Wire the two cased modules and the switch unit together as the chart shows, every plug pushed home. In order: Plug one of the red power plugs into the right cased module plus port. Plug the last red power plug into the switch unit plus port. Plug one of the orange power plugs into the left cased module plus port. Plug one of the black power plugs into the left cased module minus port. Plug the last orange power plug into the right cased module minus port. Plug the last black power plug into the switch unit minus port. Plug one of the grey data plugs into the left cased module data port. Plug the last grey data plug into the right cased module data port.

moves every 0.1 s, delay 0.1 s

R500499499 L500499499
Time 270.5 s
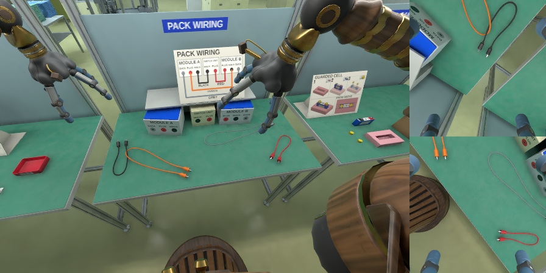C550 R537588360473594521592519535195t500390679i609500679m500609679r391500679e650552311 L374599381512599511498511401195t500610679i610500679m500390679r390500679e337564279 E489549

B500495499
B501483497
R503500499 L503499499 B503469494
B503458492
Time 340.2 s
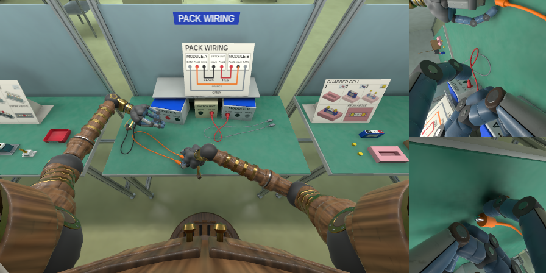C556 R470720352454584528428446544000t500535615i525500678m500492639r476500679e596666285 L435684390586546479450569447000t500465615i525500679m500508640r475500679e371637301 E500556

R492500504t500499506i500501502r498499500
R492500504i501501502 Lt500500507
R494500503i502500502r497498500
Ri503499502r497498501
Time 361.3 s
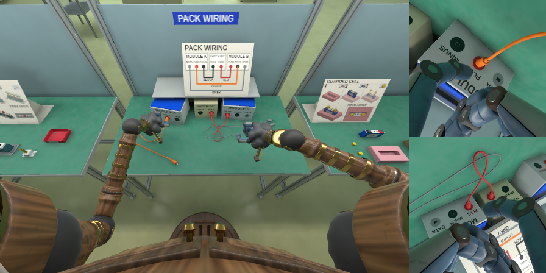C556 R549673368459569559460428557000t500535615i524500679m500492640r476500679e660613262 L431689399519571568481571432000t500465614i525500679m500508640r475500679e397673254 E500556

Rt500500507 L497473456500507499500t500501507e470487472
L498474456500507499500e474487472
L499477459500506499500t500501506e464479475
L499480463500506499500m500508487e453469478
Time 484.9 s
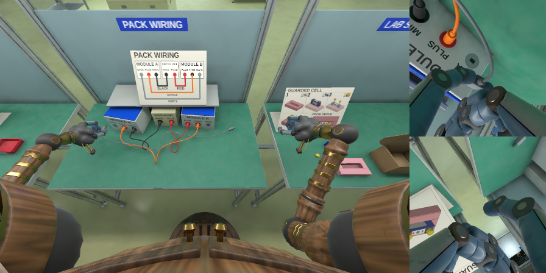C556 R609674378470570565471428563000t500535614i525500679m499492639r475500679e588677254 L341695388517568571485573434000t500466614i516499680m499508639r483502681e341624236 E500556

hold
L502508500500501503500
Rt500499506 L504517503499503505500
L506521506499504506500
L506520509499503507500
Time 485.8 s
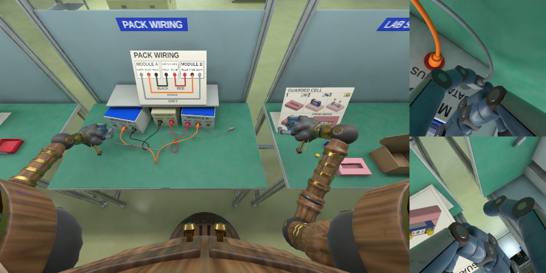C556 R609674378470570565471428563000t500534614i525500679m499492639r475500679e588677253 L343708393513571569472569434000t500466614i516499680m499508639r483502681e342627245 E500556

L502500505
hold
Rt500499506
hold
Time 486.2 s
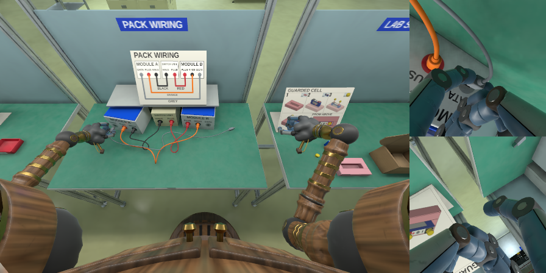C556 R609674378470570565471428563000t500534614i525500679m499492639r475500679e587677253 L344709396513572569471569434000t500466614i516499680m499508639r483502681e343628248 E500556

hold
hold
Rt500500507
hold
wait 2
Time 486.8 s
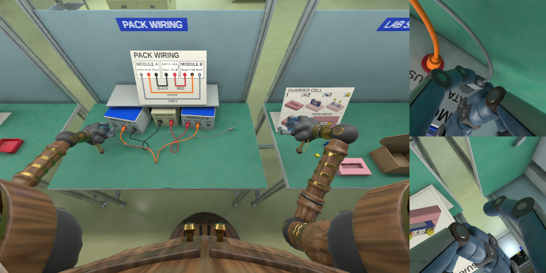C556 R609674378470570565471428563000t500535614i525500679m499492638r475500679e587677253 L344709396513572569471569434000t500466614i516499680m499508639r483502681e343628248 E500556

hold
Rt500499506
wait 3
Rt500500507
hold
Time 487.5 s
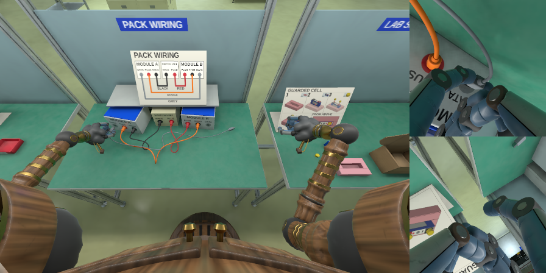C556 R609674378470570565471428563000t500534614i525500679m499492639r475500679e587677253 L344709396513572569471569434000t500466614i516498680m499508639r483502681e343628248 E500556

L501498502501501501500
L502499505502502502500
L502499506
Rt500499506 L502499505
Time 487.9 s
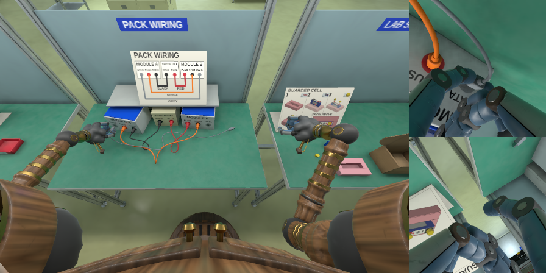C556 R609674378470570565471428563000t500535615i525500679m499492639r475500679e587677254 L344709398513571570469569435000t500466614i516498680m499508639r483502681e343628250 E500556

L503498505
L503497505
L502497505
Rt500500507 L502498505
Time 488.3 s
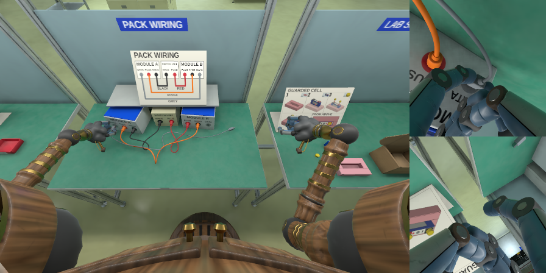C556 R609674378470570565471428563000t500534614i525500679m499492639r475500679e587677254 L345708400513571570469569435000t500466614i516500680m499509639r483503681e343628252 E500556

L502498504
hold
hold
Li497499498r502499498
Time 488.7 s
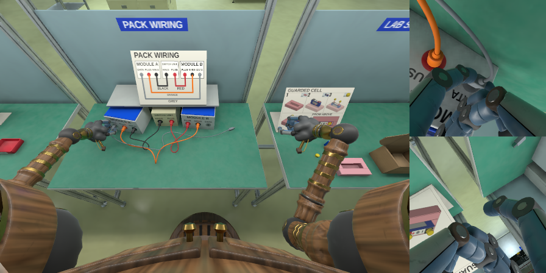C556 R609674378470570565471428563000t500535614i525500679m499492639r475500679e588677254 L345708401513571569469569435000t500466614i516501680m499508639r483504681e343628253 E500556

Rt500499506 Lt500500506i508500500r492500500
Lt500500507i508500501
Li508500500r492499500
Li504500501r497499501
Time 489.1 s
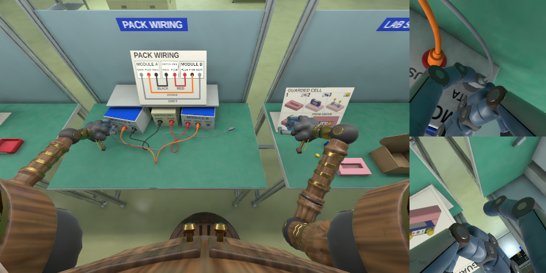C556 R609674378470570565471428563000t500534614i525500679m499492639r475500679e588677254 L345708402513571570469569435000t500466614i520501680m499508639r479504680e343628253 E500556

Rt500500507 Li501499500r499498500
Li500499499r500498499
Lt500500506r500498498
Lr500498499
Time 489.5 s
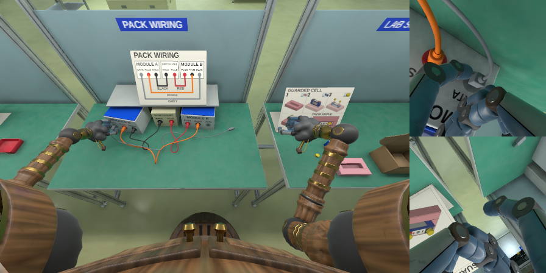C556 R609674378470570565471428563000t500535614i525500679m499492639r475500679e587677253 L345708402513571570469570435000t500465615i524500680m499508639r476502680e343628253 E500556

Li501500499
Rt500499506
Lt500500507
L501499498500499500500
L500500494500497496500
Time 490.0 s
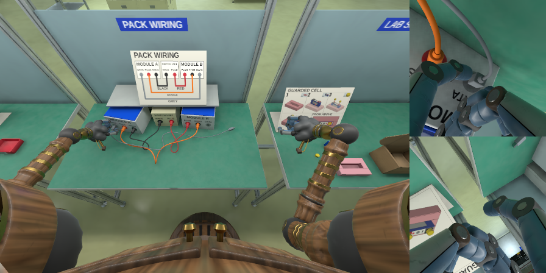C556 R609674378470570565471428563000t500534614i525500679m499492639r475500679e587677253 L345708402513571570469570435000t500465614i524500679m499508639r475500679e343628253 E500556

Rt500500507 L499501490500495493500
L498502489500493492500
L499502489499493492500t500501506
L500500493499496495500
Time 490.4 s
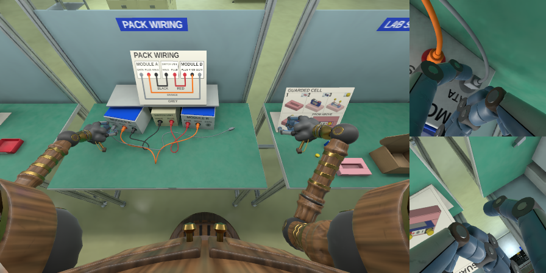C556 R609674378470570565471428563000t500535614i525500679m499492639r475500679e587677253 L344709398513570570480572433000t500465615i524500679m499508639r475500679e345631249 E500556

L501499498500499498500
Rt500499506
Lt500500507
L500498499
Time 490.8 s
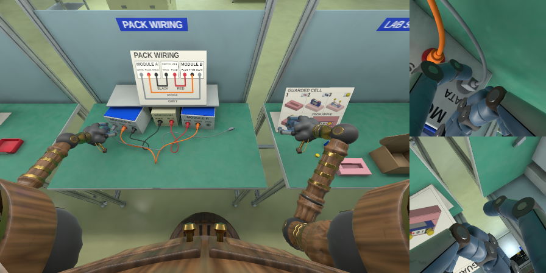C556 R609674378470570565471428563000t500535615i525500679m499492639r475500679e588677254 L344710397515570570486572432000t500465614i524500679m499508639r475500679e345632248 E500556

hold
Rt500500507 Li492500500r508500500
hold
Lt500501506i492500500r508500500
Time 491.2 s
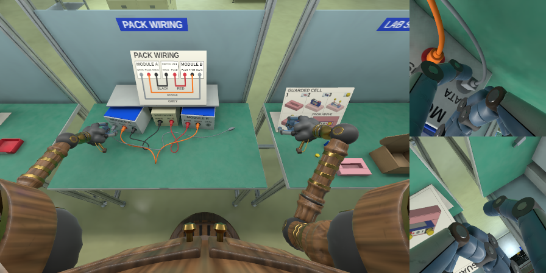C556 R609674378470570565471428563000t500534614i525500679m499492639r475500679e587677254 L344710397515570570486572432000t500465615i524500679m499508639r476500680e345632248 E500556

Li492500499r508500499
Li492500499r509500498
Rt500499506 Li491500498r509500498
Lt500500507i492500498r507500498
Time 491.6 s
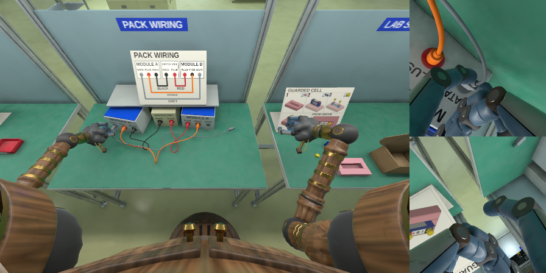C556 R609674378470570565471428563000t500535615i525500679m499492639r475500679e587677253 L344710397515570570486572432000t500465614i514500679m499508639r487500679e345632248 E500556

Li491500497r510499496
Li489499496r514499493
Rt500500507 Li486499493r516498491
Li483499490r517498490
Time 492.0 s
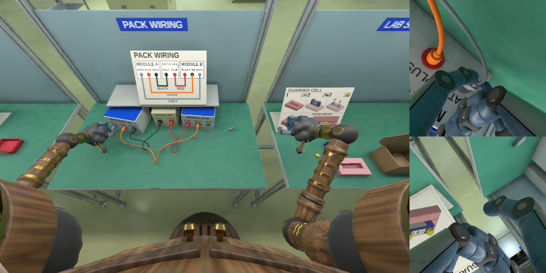C556 R609674378470570565471428563000t500534614i525500679m499492639r475500679e587677254 L344710397515570570486572432000t500465614i512500681m499508639r489501680e345632248 E500556

Lt500501506i484498491r516497490
Li484498490
L501498501
Rt500499506 L500498503e498497506
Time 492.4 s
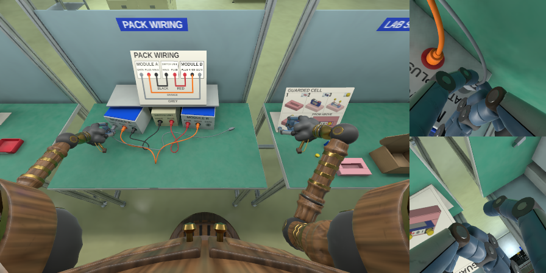C556 R609674378470570565471428563000t500535615i525500679m499492639r475500679e588677254 L344710397515570570486572432000t500465614i512500680m499508639r489500679e345631248 E500556

L500498505e498496508
L501498506
L502497507
Rt500500507 L502498507t500500508i494497497r504498498
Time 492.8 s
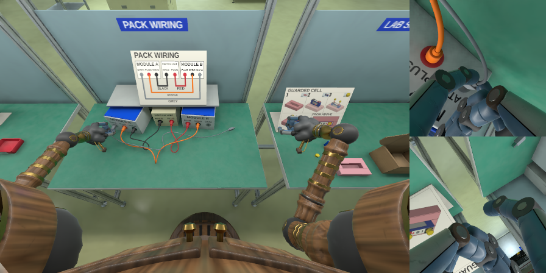C556 R609674379470570565471428563000t500534614i525500679m499492639r475500679e588677254 L344710398515570570486572432000t500466614i512502680m499508639r490502679e344630250 E500556

L503498507i490494494r506496496
L503498507t500500506i487491492r508493494
L503498507i485488490r510489493
Li484488490r514488492
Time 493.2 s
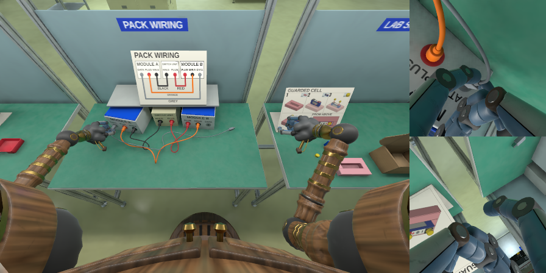C556 R609674379470570565471428563000t500535614i525500679m499492639r475500679e588677254 L344709399515570570486571431000t500465615i511505679m499508639r488504679e344630251 E500556

Rt500499506 Li484488490r515488491
hold
hold
L502497502
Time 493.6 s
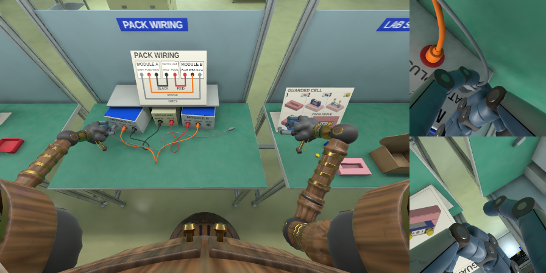C556 R609674379470570565471428563000t500534614i525500679m499492639r475500679e588677254 L344710400515570570486571431000t500465614i511501679m499508639r489500678e345630251 E500556

Rt500500507 L502498499
L502498498
L502497499
L502496503
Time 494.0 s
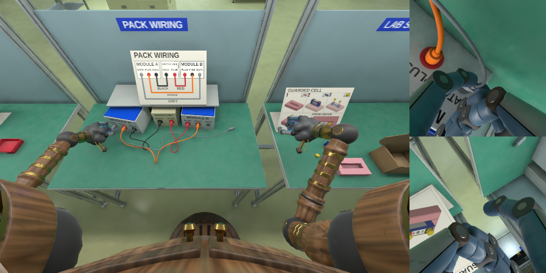C556 R609674379470570565471428563000t500535614i525500679m499492639r475500679e588677254 L344710398515570570486571431000t500465615i511497679m499508639r489496678e345631249 E500556

L503496506
Rt500499506 L503496506
L502496506
hold
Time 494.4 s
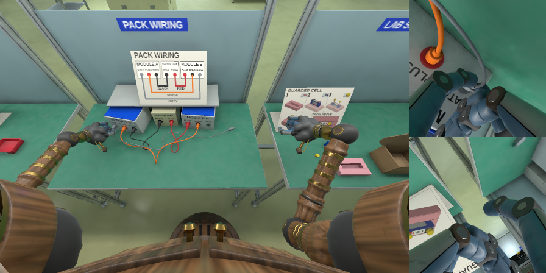C556 R609674379470570565471428563000t500535615i525500679m499492639r475500679e588677254 L344710399515570570486571431000t500465614i511497679m499508639r489496678e345631250 E500556

hold
Rt500500507 Lt500500508i508500501r492500501
hold
Lt500501506r492499501
Li508495501r492497501
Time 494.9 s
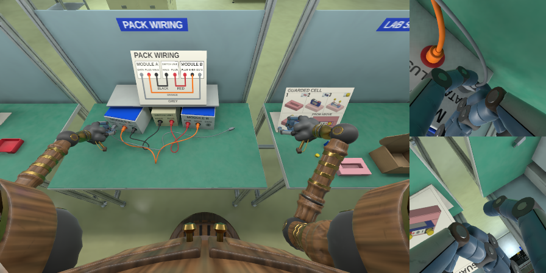C556 R609674379470570565471428563000t500535614i525500679m499492639r475500679e588677254 L344710400515570570486572432000t500465615i516501678m499508639r484498679e345631251 E500556

Li508493500r492497500
Rt500499506 Li508497500r492500500
R501499498 Lt500500507i505502500r496502500
Li501505500r499504500
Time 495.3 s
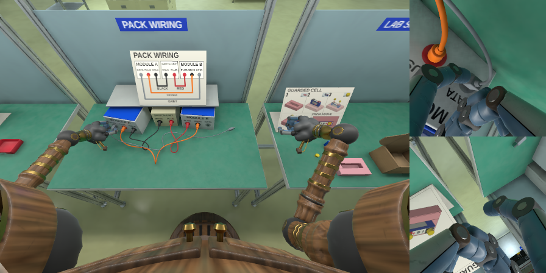C556 R609674378470570565471428563000t500535615i525500679m499492639r475500679e587677253 L344709400515570570486572432000t500466614i524494679m499508639r476495679e345631250 E500556

hold
Rt500500507
Li500501500r500501500
Lt500501506i500501500
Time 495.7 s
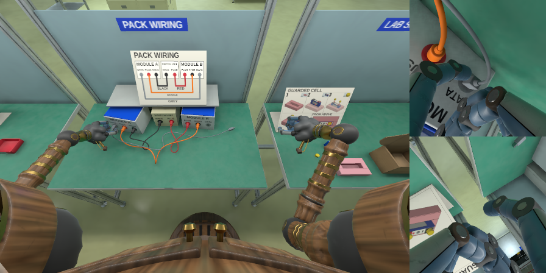C556 R609674378470570565471428563000t500535614i525500679m499492639r475500679e587677253 L344709400515570570486572432000t500465615i525499679m499508639r475499679e345631250 E500556

R500500500500498500500 L502497498
R492503505500492499500 L507489493
R483506510500486498500t500499506 L515480488500501500500
R480508513499483498500 L528476487500503499500t500500507e494492487
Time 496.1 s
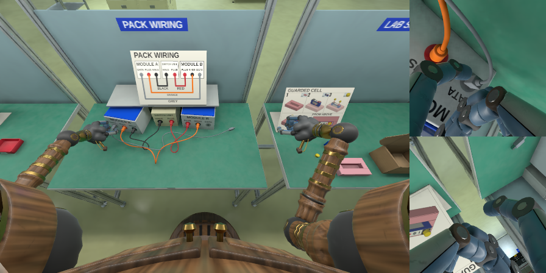C556 R607674379467570563467428561000t500535615i525500679m499492639r475500679e590676254 L346708399514570570486572432000t500466614i525500679m499508639r475500679e345630249 E500556

R479508514499482498500 L540477488499506499500
R478508515499481498500 L547480490499509498500
R477509515500481497500t500500507 L551483492499510497500
R477509514500482497500e525485519 L552486493499510497500e498496504
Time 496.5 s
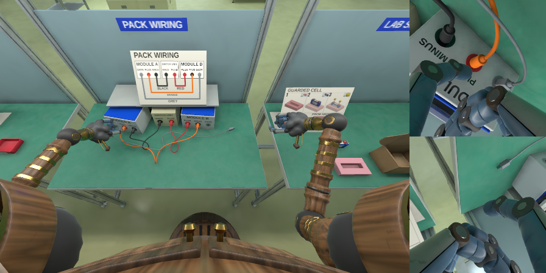C556 R596678386453572551448431551000t500534614i525500679m499492639r475500679e601672260 L361698394521570569482572433000t500465614i525500679m499508639r475500679e343628243 E500556

R477508514499482498500 L553488493499510497500t500501506e497495508
R478508514499482498500 L553488494499511497500
R478509514500482498500 L553489495499511497500
R477509514500482497500t500499506 L553490495499510497500
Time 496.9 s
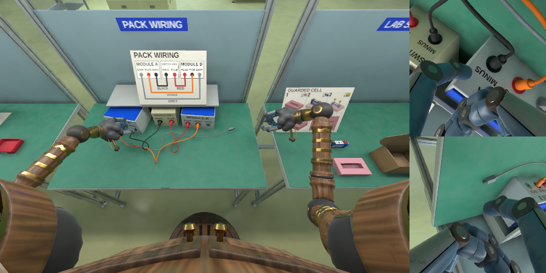C556 R585682392444575535433434535000t500535615i525500679m499492639r475500679e611664270 L385693391533570563474571435000t500465614i525500679m499508639r475500679e342626245 E500556

R477509514500482497500 L553491496499510497500t500500507e501500518
R477509515500482498500 L554492496499511497500e501499522
R477510515500482498500 L553492496499511497500e503501523
R477510514500482497500t500500507 L553492496499510497500e505503524
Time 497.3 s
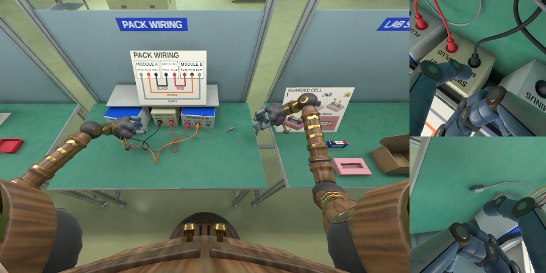C556 R574687398439578517424437514000t500534614i525500679m499492639r475500679e616656284 L409689389545569556467572438000t500465614i525500679m499508639r475500679e342627251 E500556

R477510514500482497500 L553492497499510497500e506503527
R477510514499482497500 L553493497499510497500t500501506e507503529
R477511514499483497500 L553493497499510497500e509504530
R477512513500483497500 L553494497499510497500e511505532
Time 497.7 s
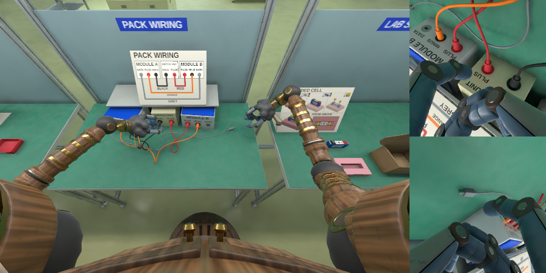C556 R564693404440580498420440492000t500535614i525500679m499492639r475500679e616646302 L432686388556568547461572442000t500465615i525500679m499508639r475500679e344628262 E500556

R478513513500482497500t500499506 L553494497499510497500e512505533
R479514513500482497500 L553494497500510498500t500500507e514504534
R480516512500483497500 L553494497500510498500e516504535
R483518509500486497500 L553494498499509497500e519505536
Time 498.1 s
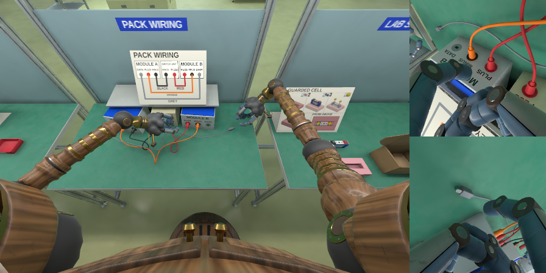C556 R554699410446582481423443471000t500534614i525500679m499492639r475500679e607635319 L456684386565567537455573448000t500465614i525500679m499508639r475500679e349630275 E500556

R488517506501490498500t500500507 L554495498499509497500e521505537
R494510502501495499500 L554495498500510497500e524504537
R499502500501498499500 L554495497499510497500t500501506e526504536
R501499499 L554495497499510497500e529504536
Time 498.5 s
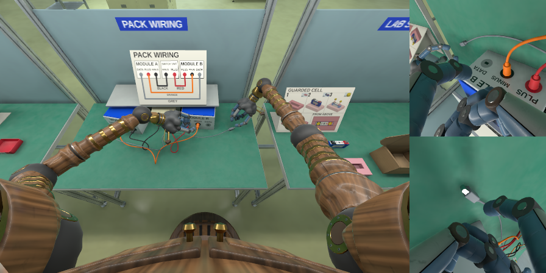C557 R549707412452583472428445458000t500535614i525500679m499492639r475500679e597629329 L484682385573564524450574454000t500465615i525500679m499508639r475500679e361632294 E500556

L553495498500509497500e531504536
Rt500499506 L552496499500509498500e532503535
L550496499500509498500t500500507e534503533
L546497498499508497500e533502528
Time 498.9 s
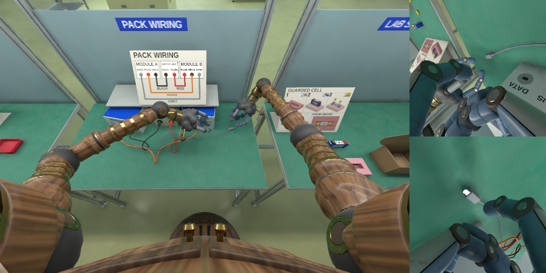C556 R548706413453584473428445458000t500535615i525500679m499492639r475500679e596629329 L507680384578562512446575461000t500466614i525500679m499508639r475500679e374632310 E500556

L540497498499506498500
Rt500500507 L532497499500504498500
L525498498501503498500
L514498499501502499500t500501506
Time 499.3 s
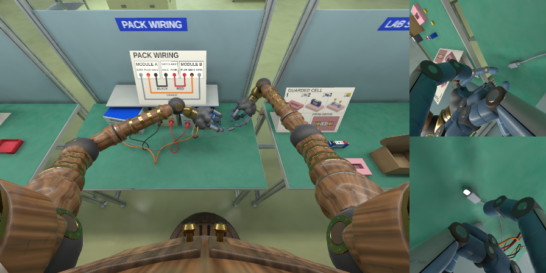C557 R548707413453584473428445458000t500535614i525500679m499492639r475500679e596629329 L524679384580560503445576465000t500465615i525500679m499508639r475500679e385633318 E500556

hold
hold
Rt500499506
L499499498t500500507
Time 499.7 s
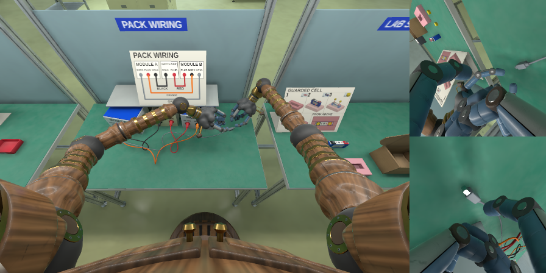C557 R548707413453584473428445458000t500535615i525500679m499492639r475500679e596629329 L526679384580559503445576466000t500465614i525500679m499508639r475500679e386633318 E500556

hold
R499498498
R499497497t500500507
hold
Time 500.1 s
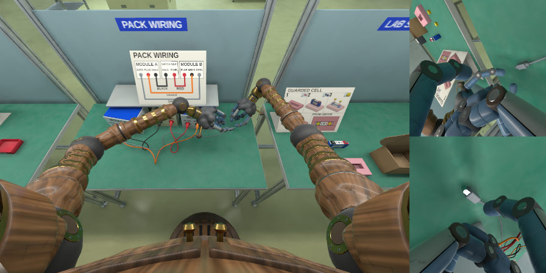C557 R548707413453584473428445458000t500534614i525500679m499492639r475500679e596629329 L526679384580559503445576466000t500465614i525500679m499508639r475500679e386634318 E500556

Lt500501506
hold
hold
R497510495500507500500t500499506
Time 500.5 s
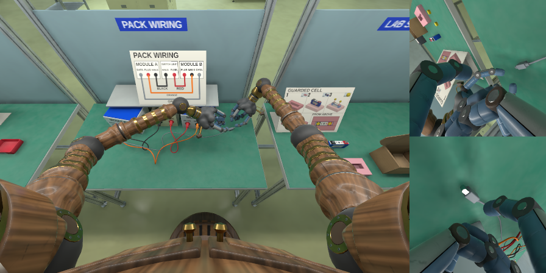C557 R548706412453584473428445458000t500535615i525500679m499492639r475500679e597629329 L526679384581559503445576466000t500465614i525500679m499508639r475500679e386634318 E500556

R495521492500512500500 Lt500500507
R497524493500511500500
R499521496500507500500
R499518498500504500500t500500507
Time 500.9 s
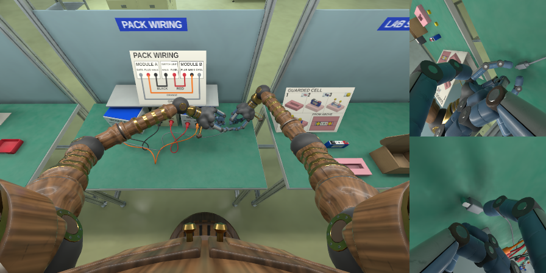C556 R547715411450584479422445469000t500534614i525500679m499492639r475500679e598636324 L526679384580559503445576466000t500465614i525500679m499508639r475500679e386634318 E500556

R499514498
R499507498 Lt500501506
hold
hold
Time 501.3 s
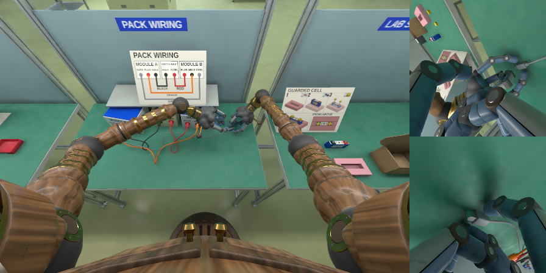C557 R547720410449584480422445471000t500535615i525500679m499492639r475500679e596638323 L526679384581559503445576466000t500465614i525500679m499508639r475500679e386633318 E500556

Rt500499506
Ri492500500r508500500 Lt500500507
hold
Ri492500500r508500500
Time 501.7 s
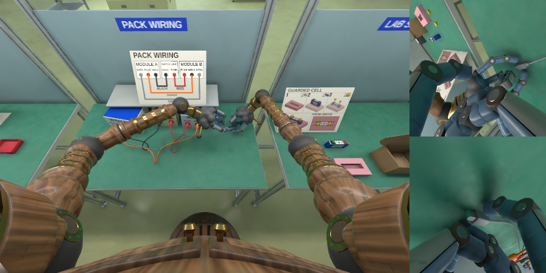C556 R547720411449584480422445470000t500534614i522500680m499492639r478500679e596638323 L526679384580559503445576466000t500465614i525500679m499508639r475500679e386634318 E500556

Rt500500507i490500497r510500498
Ri488500496r511500497
Ri488500495r512500496 Lt500501506
Ri487500494r513501494
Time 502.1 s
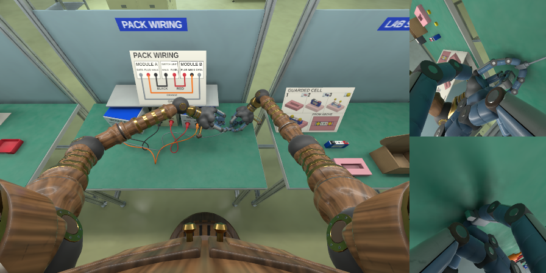C557 R547720411449584480422445470000t500535614i516500680m499492639r484500680e596638323 L526679384580559503445576466000t500465615i525500679m499508639r475500679e386634318 E500556

Rr513501493
Rt500499506
Ri487500493 Lt500500507
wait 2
R500487498503500500500
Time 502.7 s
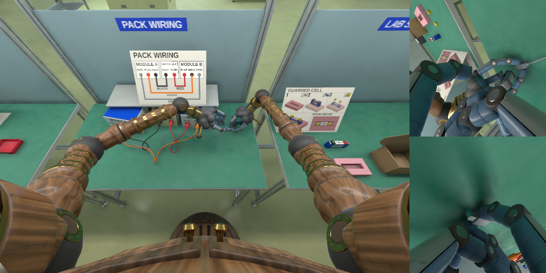C557 R547720411449584480422445470000t500534614i516500680m499492639r485500680e596638323 L526679384580559503445576466000t500465614i525500679m499508639r475500679e386634318 E500556

R500477496505500501500
R501474494510501502500e522512477 Lt500501506
R501477492515501503500
R502478491517501504500
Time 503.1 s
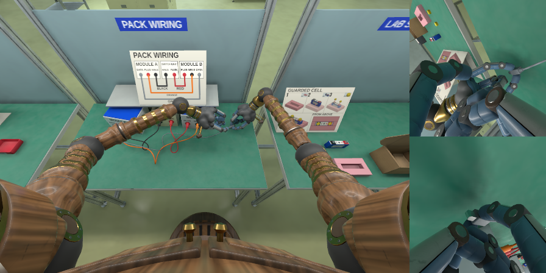C557 R547711409448585491422448465000t500534614i516500680m499492639r485500680e603641315 L526679384581559503445576466000t500465615i525500679m499508639r475500679e386633318 E500556

R502480490517502505500
R502482489517502504500 Lt500500507
R501484487517501504500
R501485486517501504500
